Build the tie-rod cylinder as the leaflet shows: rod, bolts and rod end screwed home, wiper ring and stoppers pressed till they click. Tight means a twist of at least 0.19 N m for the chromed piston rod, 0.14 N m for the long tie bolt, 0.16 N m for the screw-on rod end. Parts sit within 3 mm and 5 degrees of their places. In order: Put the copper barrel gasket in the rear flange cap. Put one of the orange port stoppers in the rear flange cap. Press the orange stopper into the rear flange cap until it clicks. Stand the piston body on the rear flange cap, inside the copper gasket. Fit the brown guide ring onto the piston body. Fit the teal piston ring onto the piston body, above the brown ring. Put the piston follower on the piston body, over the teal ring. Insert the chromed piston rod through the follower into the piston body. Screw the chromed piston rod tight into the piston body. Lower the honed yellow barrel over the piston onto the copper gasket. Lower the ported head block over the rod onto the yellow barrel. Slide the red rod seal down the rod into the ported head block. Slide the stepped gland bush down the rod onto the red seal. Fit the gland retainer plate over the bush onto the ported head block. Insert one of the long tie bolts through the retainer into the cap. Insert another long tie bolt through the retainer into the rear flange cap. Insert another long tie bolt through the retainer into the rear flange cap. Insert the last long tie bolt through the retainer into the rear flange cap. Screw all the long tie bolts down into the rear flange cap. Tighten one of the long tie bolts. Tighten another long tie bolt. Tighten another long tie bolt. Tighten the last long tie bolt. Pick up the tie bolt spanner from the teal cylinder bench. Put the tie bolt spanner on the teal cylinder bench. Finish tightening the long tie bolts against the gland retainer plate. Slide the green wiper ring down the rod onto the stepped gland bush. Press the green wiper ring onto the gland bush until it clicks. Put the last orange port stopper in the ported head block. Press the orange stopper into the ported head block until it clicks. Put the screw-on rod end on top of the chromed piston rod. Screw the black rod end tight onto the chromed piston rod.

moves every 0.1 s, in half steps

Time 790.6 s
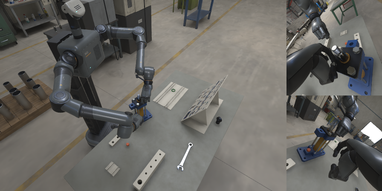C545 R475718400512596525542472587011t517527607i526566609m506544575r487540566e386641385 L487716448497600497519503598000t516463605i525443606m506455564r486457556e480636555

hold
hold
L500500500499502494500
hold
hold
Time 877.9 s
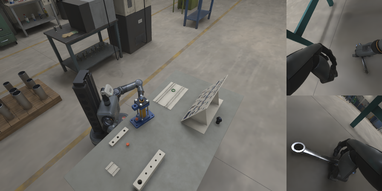C545 R506962499500600503549497587014t518524607i526566609m506544575r487540566e458841443 L495899530467594491408466483000t517460607i524449609m506455564r486457556e466813614

Ri499495500
R500502502t500503500i500495500
Ri500495500
Rt500503500i500495500
R498500500t500503500i500495500
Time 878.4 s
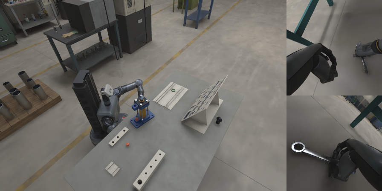C545 R506961499501600503548497587007t517528608i525559609m506544575r487540566e458841443 L495899530467594491408466483000t517460607i524449609m506455564r486457556e466813614

Rt499500500i500495500
Rt500501499i500498499m500500499
Rt501503498i500497497m500500497r500500497
R500502500
Rt501504499i500496498m500500497r500500497
Rm500500497r500500497
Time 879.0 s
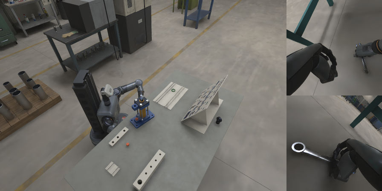C545 R506962499501600504548497587005t517530607i525558608m506544572r487540564e458841443 L495899530467594491408466483000t517460607i524449609m506455564r486457556e466813614

Rt501505499i500495498m500500497r500500497
Rm500500497r500500497
R500504500m500500497r500500497
Rt501503499i500496499m500500497r500501498
hold
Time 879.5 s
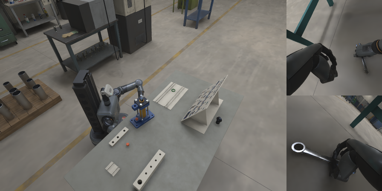C545 R506961499501600504548496587005t517530607i525557609m506544567r487541559e458841442 L495899530467594491408466483000t517460607i524449609m506455564r486457556e466813614

hold
Rm500500501r500501501
Rm500500502r500500502
R498500500
R500498500m500500502
R500496500r500500501
R500492500
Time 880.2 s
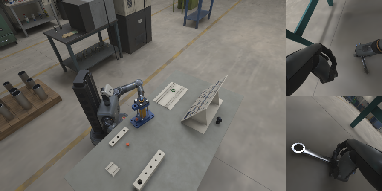C545 R505961499501600504549497587004t517530607i525557609m506544569r487541561e458840443 L495899530467594491408466483000t517460607i524449609m506455564r486457556e466813614

R500486500
R500482502t500505498i499495497
R500484500
R500484502t500507498i499494497m500500499r500500499
R500486500
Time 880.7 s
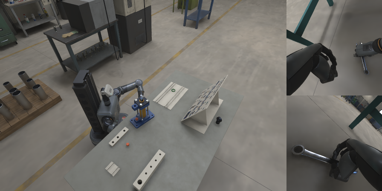C545 R505957500501600504548496587004t517530608i525556609m506544569r487541561e461835444 L495899530467594491408466483000t517460607i524449609m506455564r486457556e466813614

R502488500t501508497i499493497m500500498r500501498
Rt502509496m500500498
Rt502510495i499492496m500500498r500501498
R500498500
Rt502512494i499491495m500501498r500500498
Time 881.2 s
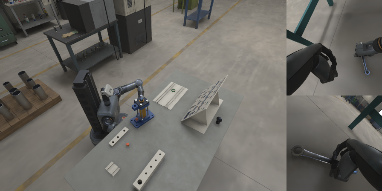C545 R505956499501600504548496587004t516530608i525555609m506544566r487542558e461833444 L495899530467594491408466483000t517460607i524449609m506455564r486457556e466813614

hold
hold
hold
hold
Rt504512494i500493497m500500499r500501499
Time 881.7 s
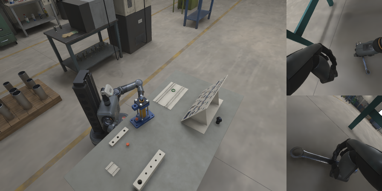C545 R505956499501600504548496587004t516530609i525554608m506545565r487542557e461833444 L495899530467594491408466483000t517460607i524449609m506455564r486457556e466813614

R502500500
hold
hold
hold
R498494500
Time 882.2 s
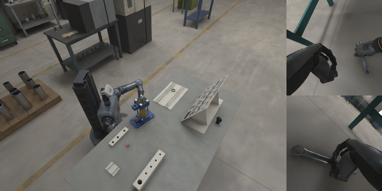C545 R506956499501600504548496587004t517530609i525554608m506545564r486543556e461834444 L495899530467594491408466483000t517460607i524449609m506455564r486457556e466813614

R498486500
R500480500
R500478498
R500474500
R500474498
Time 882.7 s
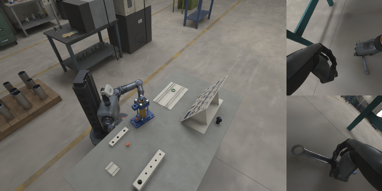C545 R505950499501600504548496587004t517530609i525554608m506545564r486543556e462828444 L495899530467594491408466483000t517460607i524449609m506455564r486457556e466813614

R502476500
R502480500
R500488500
Rt503513493i499494498m500500499
hold
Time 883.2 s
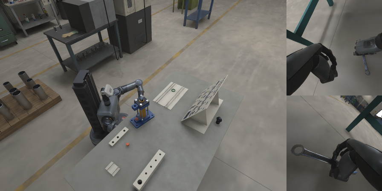C545 R506947499501600504548496587004t517530609i525554608m506545564r486543556e463823444 L495899530467594491408466483000t517460607i524449609m506455564r486457556e466813614

hold
B498500498
B491500492
B480500483
B469501474
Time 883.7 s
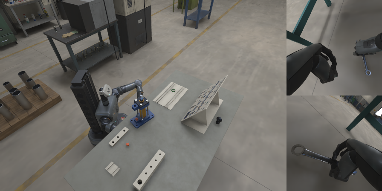C545 R499947496501600504551496586004t517530609i525555609m506545563r486543556e457824443 L489899527467594492407466486000t517460607i524449609m506455564r486457556e464813612

R500498498500502500500 L500498498 B460501465
B453502460
B445502455
B439503450
B436503448
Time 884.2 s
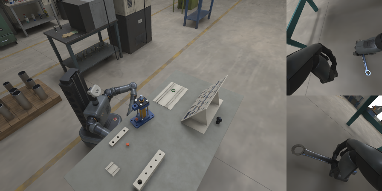C545 R464947480501600504565497576004t517530609i525555609m506545563r486543556e417823435 L459899512466594498406466501000t517460607i524449609m506455564r486457556e449813601

B434504446
R500498500 B433504447
B434503447
B437503451
L500500500 B442503454
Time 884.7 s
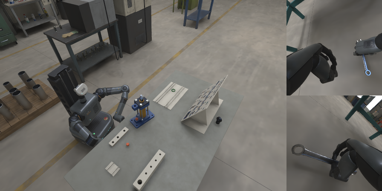C545 R418947469502600503579496561004t517530609i525555609m506545563r486543556e362823435 L420899501466594504408466520000t517460607i524449609m506455564r486457556e428813590

B447502458
B455502465
B464501472
B474501479
R500498502 B484501488
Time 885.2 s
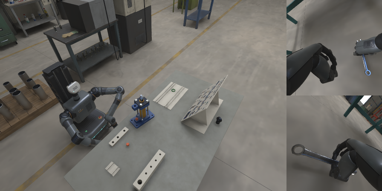C545 R391947467503600503586496551004t517530609i525555609m506545563r486543556e328823441 L397899499467594508411466531000t517460607i524449609m506455564r486457556e413813586

R500500502 L502502502
hold
hold
hold
R500496498 L502498502 B500500500
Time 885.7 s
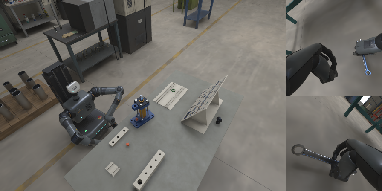C545 R390947468502600503586496551004t517530609i525555609m506545563r486543556e327823441 L396899499467594508411466531000t517460607i524449609m506455564r486457556e412813587

R497490484 L519494513499502496500t502494496i500506495m500500501r500501501
R494480469t503513492i499494498 L535486524497506493500t501504500i501495498m500501505r500501505
R489470455498502500500 L545482530497506493500t500514501i501485500m500503508r500503507
R487462445498502502500 L549482533497506493500t500517502i502482501m500501508r500501506
R487458441 L554482534496506491500m500499506r500501505
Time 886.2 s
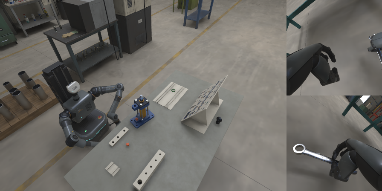C545 R388940457501600502586498551004t517531607i525558611m506545563r486543556e317821435 L407895507473596507411473536011t517473608i526434609m506457572r487459563e411811596

R483458436500502502500i499491495 L551482533496508491500t500506500m500499504r500500504
R483456434 L551482533498508492500t500502499e490480545
R485456434498502500500t502508497i499491494m500500501 L552482535498506492500e488480543
R485458436t501504499i499493495m500499502r500499502 L551482533496506491500e488484541
R486458438498502502500m500499504r500499503 L554482534496506491500
